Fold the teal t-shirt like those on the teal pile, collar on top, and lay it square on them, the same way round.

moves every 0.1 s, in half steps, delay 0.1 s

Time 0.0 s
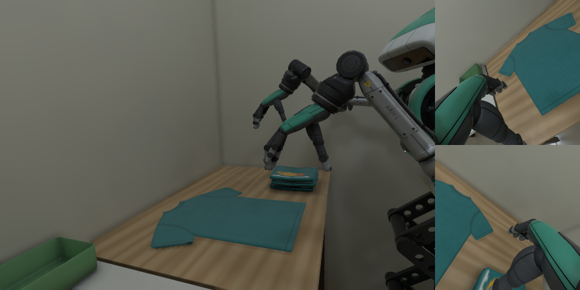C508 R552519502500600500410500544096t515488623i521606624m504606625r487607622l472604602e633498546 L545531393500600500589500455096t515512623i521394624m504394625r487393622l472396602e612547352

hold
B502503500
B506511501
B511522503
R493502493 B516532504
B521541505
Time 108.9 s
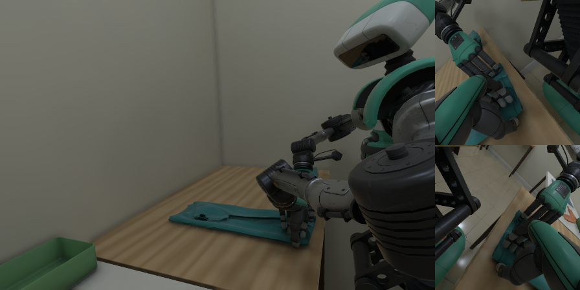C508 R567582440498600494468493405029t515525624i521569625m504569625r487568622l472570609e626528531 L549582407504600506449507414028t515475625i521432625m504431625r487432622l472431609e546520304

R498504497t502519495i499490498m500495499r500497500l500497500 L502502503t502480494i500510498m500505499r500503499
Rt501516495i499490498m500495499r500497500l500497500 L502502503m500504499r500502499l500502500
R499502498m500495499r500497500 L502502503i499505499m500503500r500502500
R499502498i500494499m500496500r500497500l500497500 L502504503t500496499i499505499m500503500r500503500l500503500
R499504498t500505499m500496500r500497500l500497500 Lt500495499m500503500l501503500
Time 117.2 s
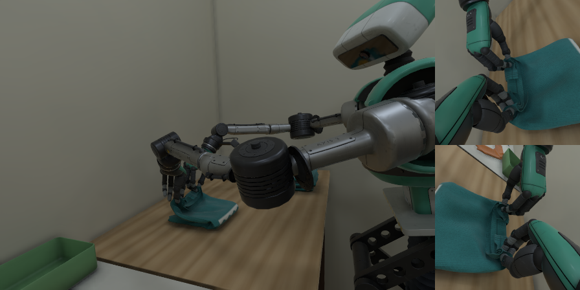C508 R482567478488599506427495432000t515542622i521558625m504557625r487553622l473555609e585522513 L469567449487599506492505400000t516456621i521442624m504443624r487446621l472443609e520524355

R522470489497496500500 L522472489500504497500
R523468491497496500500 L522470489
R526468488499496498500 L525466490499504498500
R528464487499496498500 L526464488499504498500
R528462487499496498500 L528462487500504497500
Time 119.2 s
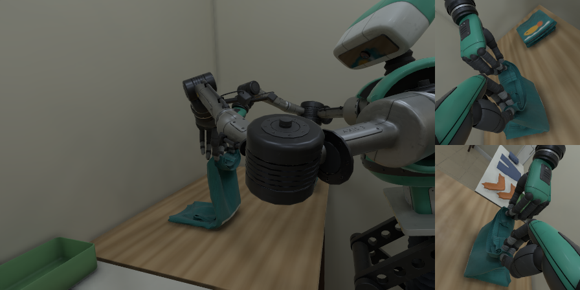C508 R516534462492600499440495420000t516542622i521558625m504557625r487553622l473555609e600512526 L502534433495600507475505403000t516456621i521442624m504443624r487446621l472443609e524515333

R535530484499496498500e520506510 L537530483499504498500e513504471
R531534485 L532536486
R527534486499498498500 L526534488500502500500
R520534490 L519534491499502498500
R509530496500498500500 L508530494
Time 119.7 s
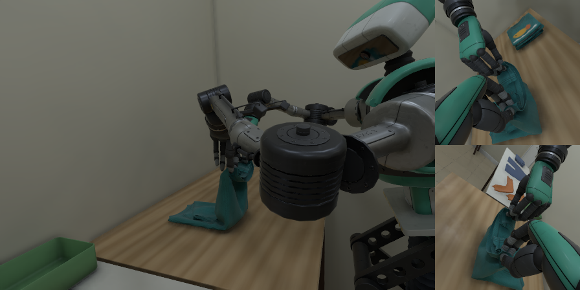C508 R524542457493600499442495418000t516542622i521558625m504557625r487553622l473555609e605515528 L511543429496600506473504404000t516456621i521442624m504443624r487446621l472443609e527518326

R495522504 L494522502
R483514507500500500500 L481516509
R471506514500502500500 L471508514500498500500
R461504518500504500500 L464504519501496502500
R458504521500504500500 L458504521501496502500
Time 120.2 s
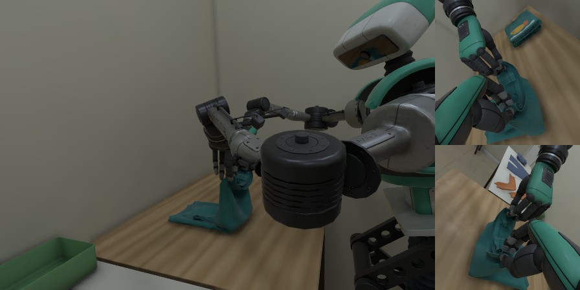C508 R520547459493600499442495419000t516542622i521558625m504557625r487553622l473555609e603517527 L507547430496600506473504404000t516456621i521442624m504443624r487446621l472443609e526519329

R458508521500504500500 L458508521500496500500
R460514519501504502500 L461514518501496502500
R463520517502506503500e486500491 L465520516500496503500
R467526516 L465526513500496503500
R471528514502504503500 L468528514502496503500
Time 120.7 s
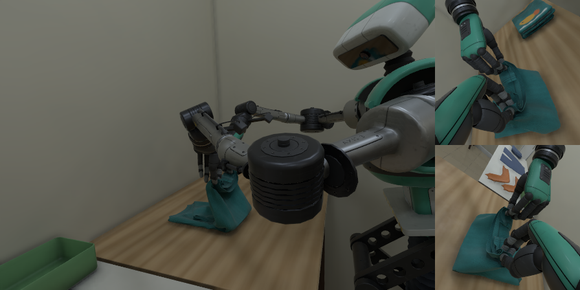C508 R509551465492600500439495421000t516542622i521558625m504557625r487553622l473555609e598518524 L496551436495600505477504403000t516456621i521442624m504443624r487446621l472443609e523521336

R472534513501504502500 L472532513502494503500
R474532512501506502500 L475532513
R475532510502504503500 L475532513500496503500
R477532512502504503500 L477530512501496504500
R477530512501504502500 L478528511500496503500
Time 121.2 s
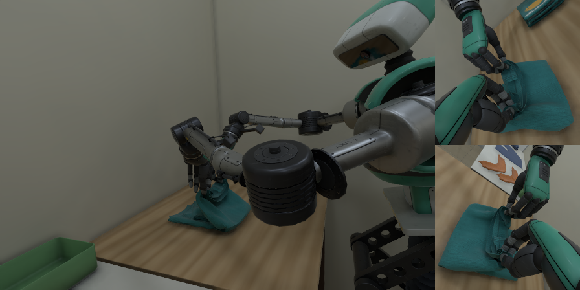C508 R502560468491600501436495423000t516542622i521558625m504557625r487553622l473555609e595522521 L488560439493600506481505402000t516456621i521442624m504443624r487446621l472443609e523525341

R478526511501504502500 L478526511501496502500
R478524511501504502500 L478524511501496502500e497502512
R477522509501504502500 L478522511501496502500
R480520510501504502500 L478518511501496502500
R481518509501504502500 L480518510500496503500
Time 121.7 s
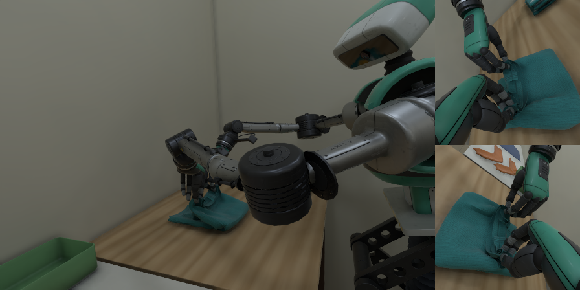C508 R495567471490599503433495426000t516542622i521558625m504557625r487553622l473555609e592524518 L482567442492599506484505401000t516456621i521442624m504443624r487446621l472443609e522526345

R481516509 L481516509500496503500
R483514510501504502500 L483516507
R484514509 L483516507500496500500
R486514508 L486514508
R486512508500502500500 L485512506501498502500
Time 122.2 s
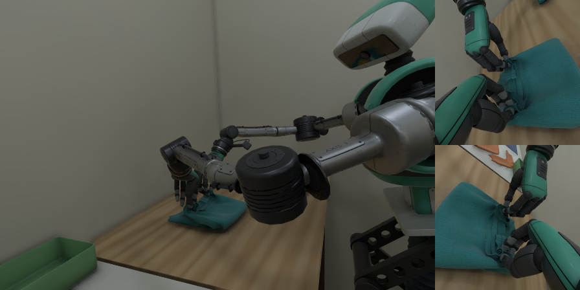C508 R491571474490599503431495428000t516542622i521558625m504557625r487553622l473555609e590526516 L477572445491599506488505401000t516456621i521442624m504443624r487446621l472443609e522528349

R486510508501504502500e494496495 L486510505501498502500
hold
R498500501 L498500501
hold
R500500500
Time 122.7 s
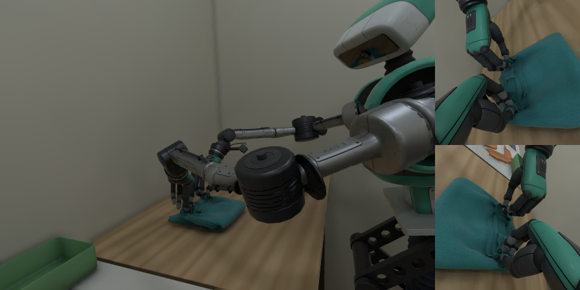C508 R488573475489599504430495429000t516542622i521558625m504557625r487553622l473555609e589526515 L475574446490599506488505401000t516456621i521442624m504443624r487446621l472443609e522528351

hold
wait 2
R497504502500502500500 L497504502500498503500
R491512504500504503500 L492508506501496504500
R483514507 L486512508501496502500
R480514510501502502500 L481514509501496502500
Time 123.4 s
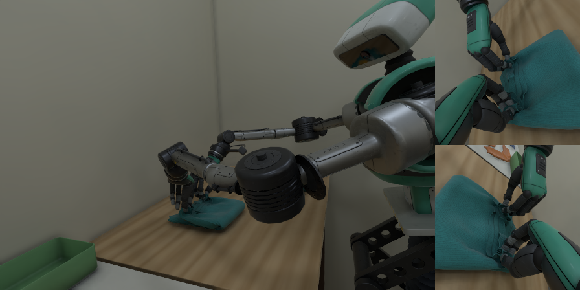C508 R486576476488599504429494430000t516542622i521558625m504557625r487553622l473555609e588527514 L473575447488599506491505401000t516456621i521442624m504443624r487446621l472443609e522529352

R478510511 L478512511
R480508510500502500500 L477508509498498501500
R480506510500504500500 L478504511500496500500
R481504509 L483504510
R485502506501502502500 L486504508
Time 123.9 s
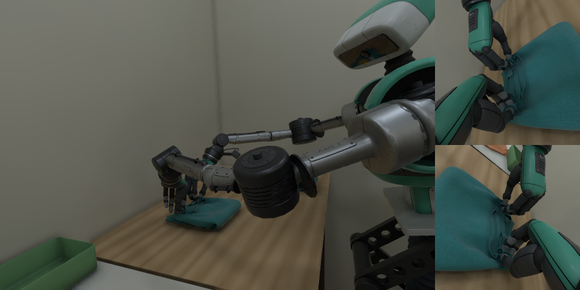C508 R481578479488599505427495432000t516542622i521558625m504557625r487553622l473555609e584527510 L467578449488599506493505400000t516456621i521442624m504443624r487446621l472443609e521529359

R491502504 L489502505498498501500
R495500504500502500500 L494500502
hold
hold
hold
R501502504501502502500t501511496i499491497m500496498r500501500 L498500497501498502500t501492497i500508498r500499500
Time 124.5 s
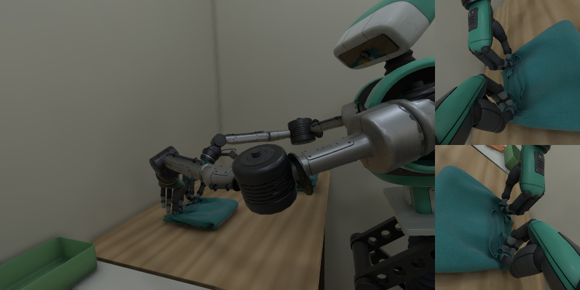C508 R479578479488599505426495433000t516542622i521558625m504557625r487553622l473555609e583527509 L465578450488599505494504400000t516456621i521442624m504443624r487446621l472443609e521529360

R501502509504504502500t500503499i500496499m500499499r500504500l499504500 L494500495502496503500t501500500i500503499m500499500r500496500l500496500
R501502512504504502500t500490502i500506500m500507500r500511500l500508500 L491500494t500512502i500495500m500493501r500491500l500492500
R497500512t499491502i500503500m500504500r500508500 L489500495500496500500t499512503i500496501m500495502r500493500l500493500
R489500513500504500500t499485502i500509501m500509501r500509499l500510500 L486498501500496500500t499518503i500490501m500491501r500490500l500490500
R483500510500504500500i500508501m500507501r500508500l500508500 L482498506500496500500t499511502
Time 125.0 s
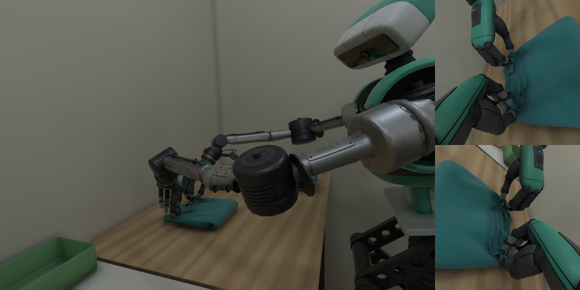C508 R479579482487599507425495434012t515534624i521561625m504562625r487561622l473562609e583527509 L463578449486599506497505400013t515466623i521438625m504437625r487438621l472436609e521529360

R478498511500504500500t500493500i500506500r500506500l500507500 L477498509500496500500i500495500
R477496509500504500500m500502500 L477498512500496500500t500501500
R475494510501504502500 L477494512501496502500
R477494512501504502500 L477492512501496502500
R478490511 L478488511
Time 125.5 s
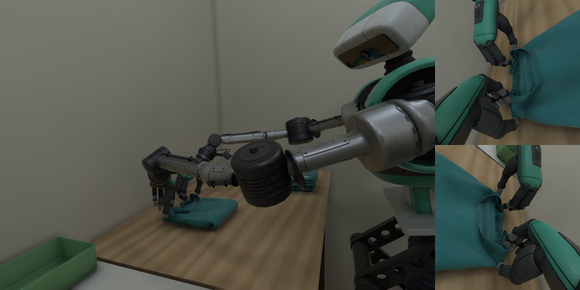C508 R472578485487599508422495438027t515526624i521568625m504568626r487568622l473570609e578526504 L457577452486599506501506400027t515474625i521432625m504432625r487432621l472430609e521527368

R481484509500504500500 L481484509500496500500
R488474504500504500500 L489474505
R497464500500504500500 L498464501498496501500
R508456497 L506454495
R518452494500504500500e516478533 L516452488500496500500e491482460
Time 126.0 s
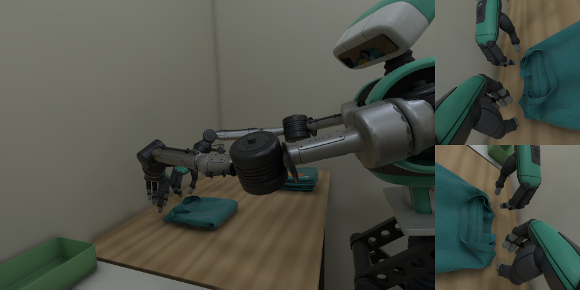C508 R469571486488599508420495440027t515526624i521568625m504568625r487568622l473570609e577522503 L454571453486599505504505400027t515474625i521432625m504432625r487432621l472430609e520523370

R529450489500504500500 L528450484
R537450486500504500500 L535450480500496500500
R541456482 L541456478
R544464483500502500500 L542464477502498499500
R529480489 L528480484502498499500
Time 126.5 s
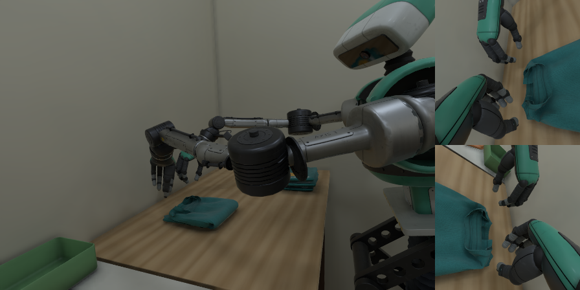C508 R478559483487599509418495443027t515526624i521568625m504568625r487568622l473570609e585518514 L462558448485599505507506400027t515474625i521432625m504432625r487432621l472430609e519520355

R510494497 L509494496
L498500501499500498500
L500500503
R502500499 L502498499500502500500
R506498495500504500500 L507498493499514498500
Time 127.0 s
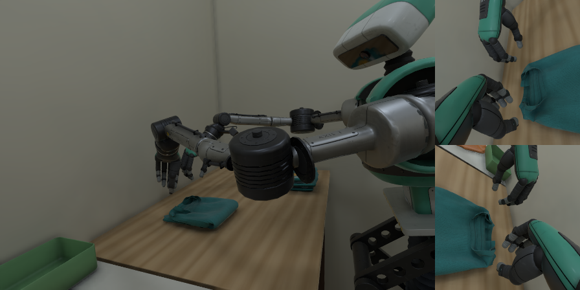C508 R481558482488599509418495443027t515526624i521568625m504568625r487568622l473570609e586518515 L465557447486599505508506400027t515474625i521432625m504432625r487432621l472430609e519520353

R509498496499508498500 L513498488497526500500l501499500
R512498496497508500500 L515500487497530500500
R514500495497510500500r500501500 L514500485496530498500
R514500495497510500500 L515500487496530498500
R515500494497510500500 L516498488496532498500t500501500m500499500r500499500
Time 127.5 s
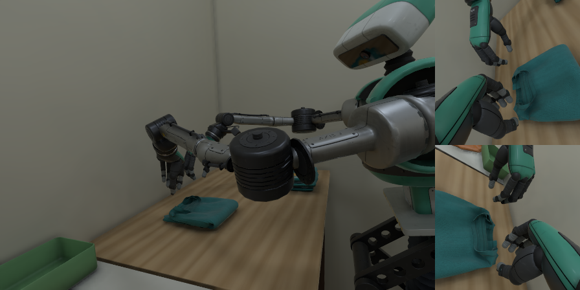C508 R483557481489599508414494449027t515526624i521568625m504568625r487568622l473570609e588518517 L468556444488599505484503401027t515474625i521432625m504432625r487432621l473429609e519520355

R517500493499512498500 L516500488496532498500
R517500493499514498500m500501500l500501500 L516500488498530497500
R519500491497514500500e514492512 L516500488496530498500
R520500490497514500500 L515500489496532498500i500499500
R520500490497514500500 L515500489496532498500e497488517
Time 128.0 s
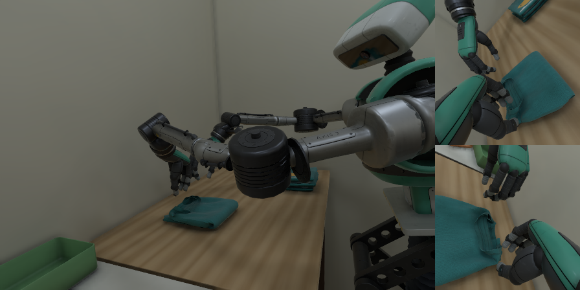C508 R488558479490599507408494460027t515526624i521568625m504569626r487569622l473571609e592517520 L472557441491599505456501410028t515475625i521432625m504431625r487431621l473429609e519520359

R521502492497516500500t500499500i500501500 L516502488496530498500e498490514
R521504492497516500500 L516502488497530500500e500494517
R520502490497516500500 L515502489497530500500t500501500r500499500l500499500e501494522
R522504489497516500500 L516504491496530498500e499494523
R523508488496516498500m500501500r500501500l500501500 L519508491496530498500
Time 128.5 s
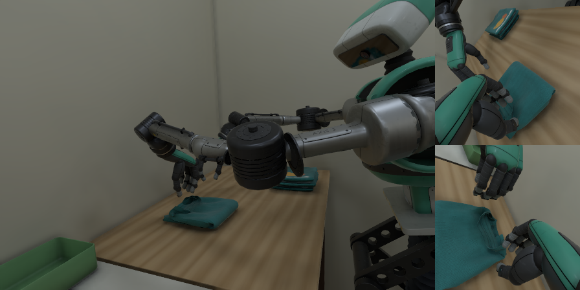C508 R494558476491599506404493475028t515525624i521569625m504569626r487569622l473571609e595517522 L476557438493600505432499427029t515475625i521431626m504431625r487430621l473429609e519518364

R521510488498518497500 L516506491496530498500
R519508489497518500500 L514504492496532498500m500499500
R521510488497516500500 L517506493497532500500
R522510489497518500500 L518508494496530501500
R521510488498518501500 L516510495497530502500
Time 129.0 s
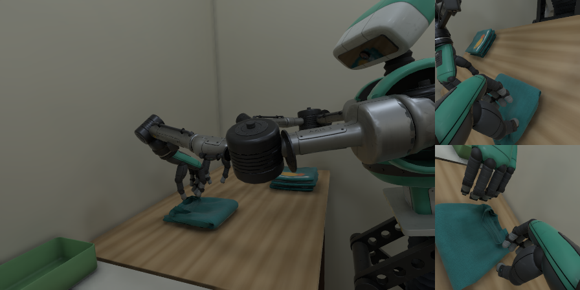C508 R499561473493600504401493491029t515525624i521569625m504570626r487570622l473572609e597519523 L481559436496600504413498450030t515476625i521431626m504431625r487430621l473429609e519517369

R518512487498518501500t500499500i500501500 L516510495498530501500
R517514485498516501500 L516512495497530502500
R517514485498516501500 L516512495497530502500
R516514488498516501500 L518512497498530501500
R516514488498516501500e496504495 L518514497500530503500
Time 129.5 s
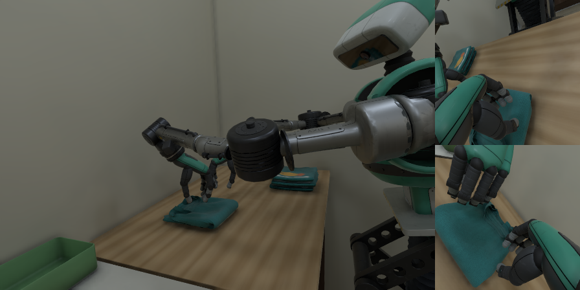C508 R504565470492600503401492508030t514524624i521570625m504570626r487570622l473572609e597522523 L485563435495600503403495477030t515476625i521431626m504430625r487430621l473429609e520518372

R515514489500516500500 L518514497498530504500
R513514488500514500500 L518514497497530502500i500499500l500499500
R513514488498514501500 L516516498497532502500
R512512489498514501500 L517514500500532503500e499492506
R513514491498512501500 L517514500500530503500e497486500
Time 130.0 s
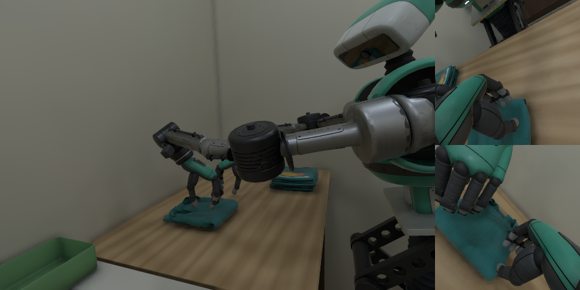C508 R508569467491600503403491522030t514524624i521570625m504570626r487570622l473572609e596524521 L490567434493600503400493506030t515476625i521430626m504430625r487430621l473428609e520518374

R511512492498510501500 L518514497497530502500e497486502
R510512490500510500500 L519516499497530502500e499494506
R509510491500510500500 L517514500498530501500e501492504
R509510491498510501500 L516516498498530501500e501490504
R508510494500508500500 L516516498500528503500e500494503
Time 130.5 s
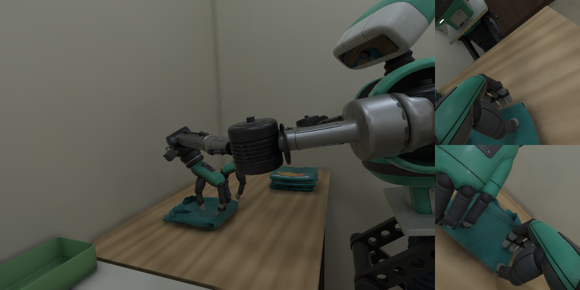C508 R510572464491600503406490532030t514524624i521570625m504570626r487570622l473572609e595527520 L494571434492600504407491534031t515476625i521430626m504430625r487430621l473428609e520516375

R505504496500504500500 L510508500498516501500
L503502500500506500500
hold
hold
hold
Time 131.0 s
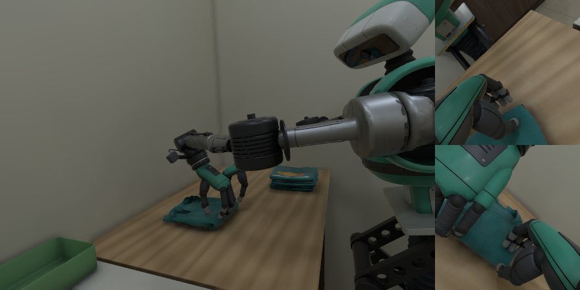C508 R511573463491600503407490534030t514524624i521570625m504570626r487570622l473572609e595527519 L496573434491599505411490544031t515476625i521430626m504430625r487430621l473428609e520515375

R500506500501500502500 L503504500500498500500
R499512498 L507510503
R499516498 L504516502
R502518499 L501518502
R503518500 L500516500
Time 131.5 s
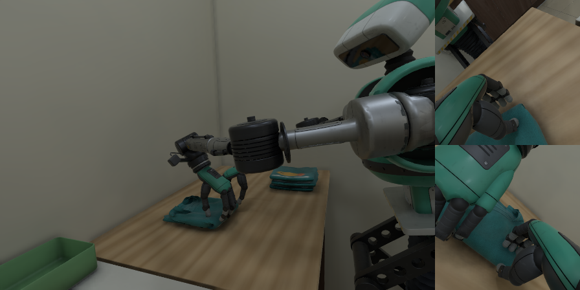C508 R511576463490599504407490534030t514524624i521570625m504570626r487570622l473572609e595528519 L497576434491599505411490544031t515476625i521430626m504430625r487430621l473428609e520517376

R500514500 L502514499
R500508500 L502508499
hold
L500500500
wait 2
R500500500 L500500500
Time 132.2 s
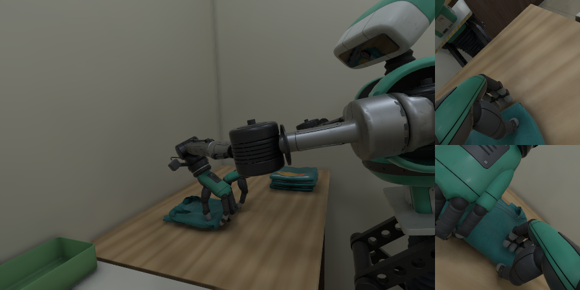C508 R511578463490599504407490534030t514524624i521570625m504570625r487570622l473572609e595529518 L497578434491599505411490544031t515476625i521430626m504430625r487430621l473428609e520518376

R500506500 L502506499
R500510497 L500512497500500503500
R500510497 L499512498
R500508500 L500508500
R498506501 L500506500
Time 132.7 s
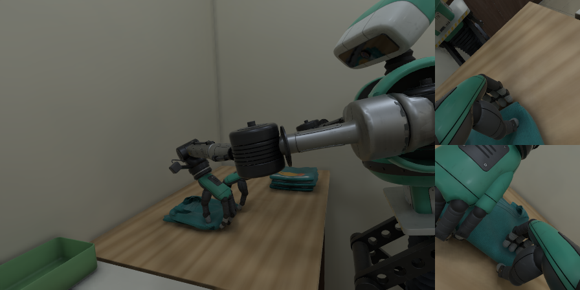C508 R511580463490599504407489534030t514524624i521570625m504570625r487570622l473572609e595530518 L497581434490599505411489544031t515476625i521430626m504430625r487430621l473428609e521519375

R500506500 L500504500
R500506500 L500504500t501501500
Rm500501500 L500506500
R500504500
hold
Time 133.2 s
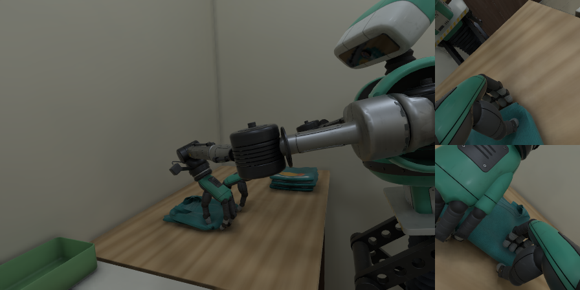C508 R511581463490599504407489534030t514524624i521570625m504570625r487570622l473572609e595531518 L497582434490599505411489544031t515476624i521430626m504430625r487430621l473428609e521519376

R500506500
L497504500
Ri500500501
Lt501501500
L500504500
Rm500501501
R500506500502500499500i500501500
R500506500502500503500 L499504498
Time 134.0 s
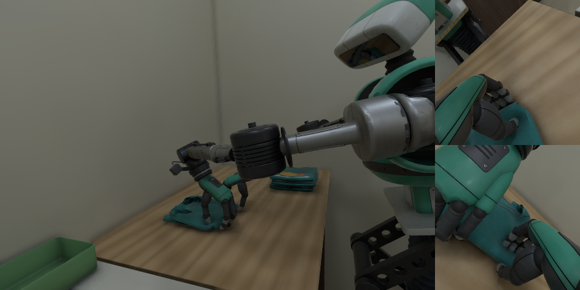C508 R511581463490599504407489534030t514524624i521569626m504570625r487570622l473572609e595531518 L497582434489599505411488544031t515476624i521430626m504430625r487430621l473428609e521519376

R500506500503500508500 L499506498500500497500
hold
Rt501502501i500498500m500499501r500498500l500498500 L500504500t501498500i500502500m500502500r500502500l500502500
Rt501504499i500496499m500499500r500494500l500494500 L497504500t501495499i500504499m500501499r500506500l500506500
R498504501t500502500i500496500m500498500r500497500l500498500 Lt500498500i500503500m500502500r500502500l500502500
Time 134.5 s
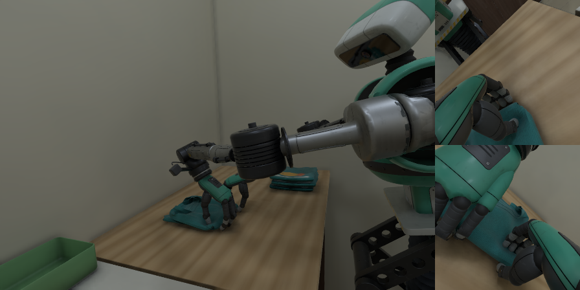C508 R511582463486599506407485534029t515525624i521569626m504569625r487569622l472571609e596532518 L497582434490599505411489544030t515476624i521431626m504431625r487431621l473429609e521520376

Rt500503499i500497499r500495500l500495500 L498504501i500501500m499500500r500504500l500504500
R498504501t501511498i500493499m500497500 L498504501t501492499i500504499m500502500r500503500l500503500
Rt502519495i500490497m500496499r500497500l500496500 Lt502483496i500509498m500504499l500504500
Rt502520494i500489497m500495499r500498500 L498504501t503479494i499511497m500506499r500502500
R498506501t501515495i499490497m500495499r500497500l500497500 L498504501t503481494i499509498m500506499r500502500l500502500
